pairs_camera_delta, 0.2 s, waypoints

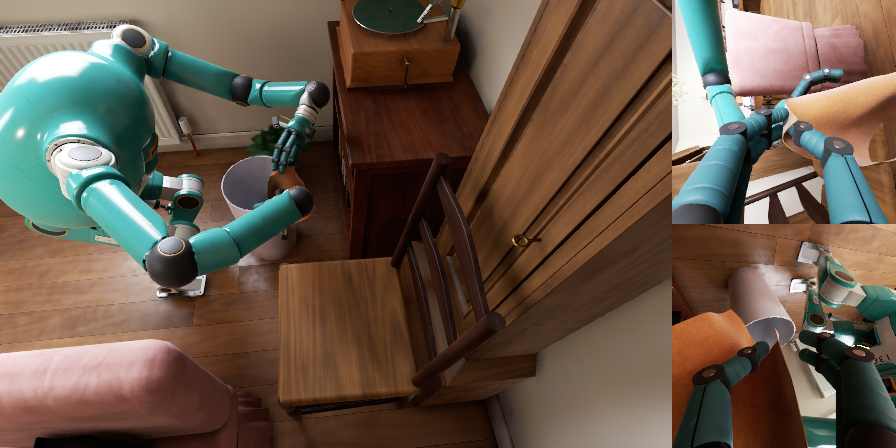R -194 -34 1059, -46 7 88, -88 10 -47, 32, tips 0 -25 145, 12 24 147, -12 24 147. L -146 -149 974, -40 89 -21, 14 28 95, 0, tips 0 7 146, 12 -3 146, -12 -4 148. Camera 1502, 0 -55 -84

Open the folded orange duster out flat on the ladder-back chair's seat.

R: position x=+0 y=+0 z=+0 grip=-13 thumb thumb_x=+0 thumb_y=+6 thumb_z=+0 index index_x=+0 index_y=-7 index_z=+0 middle middle_x=+0 middle_y=-7 middle_z=+0 | L: position x=+0 y=+0 z=+0 grip=+1 thumb thumb_x=+0 thumb_y=-26 thumb_z=-15 index index_x=+0 index_y=+18 index_z=-10 middle middle_x=+0 middle_y=+23 middle_z=-13
